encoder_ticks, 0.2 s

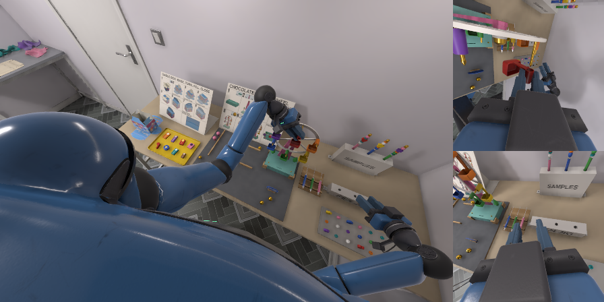R joints 47 -1 120 51 -88 -53, 480 -393 218, 80 28 -53, 33 -94 0, 33. L joints -13 34 99 50 -105 39, 573 -66 340, 6 -77 -63, -2 -63 77, 16. Torso joints 710. Base. Camera 94 31 823, 49 24 -84, 44 -90 0
2586,2041,3419,2630,1041,1445,33,1902,2433,3171,2617,854,2493,16,710,0,0,2048

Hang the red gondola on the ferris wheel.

2585,2041,3418,2630,1042,1445,33,1899,2449,3154,2605,848,2490,10,710,0,0,2048
